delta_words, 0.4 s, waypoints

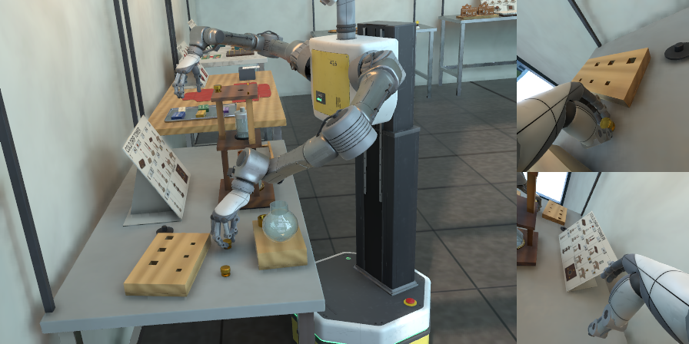R -303 411 2056, 0 100 0, -65 0 -76, 89, tips 10 -1 133, 26 104 135, 7 104 135, -11 44 71. L -142 701 1326, 0 100 0, 69 0 73, 17, tips 16 -33 134, 26 -68 136, 6 -66 135, -11 -43 68. Base. Camera 727, -3 35 94, 100 7 0

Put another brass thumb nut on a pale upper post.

R right 0 open 1t500500500i500500500m500500500r500500500 L up 34 close 15t501486496i499508498m500507498r500499495 B500500500
